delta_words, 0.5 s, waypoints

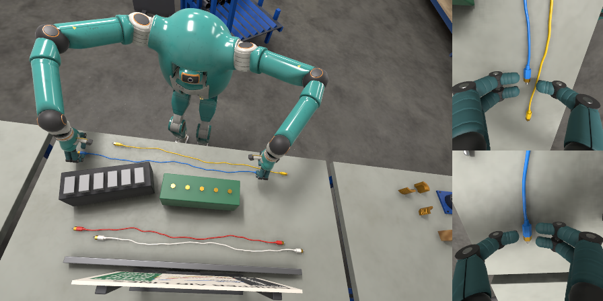R -455 905 398, 0 100 0, -5 0 -100, 23, tips 0 -21 130, 12 19 131, -12 19 131. L 301 872 360, 0 100 0, 5 0 100, 23, tips 0 21 129, 12 -19 130, -12 -19 130. Base. Camera 924, 15 88 45, 99 -17 0

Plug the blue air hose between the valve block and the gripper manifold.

R down 21 near 1 tipaway 0 open 1t500500500i500500500m500500500 L right 1 down 52 near 2 tipaway 0t500500500i500500500m500500500
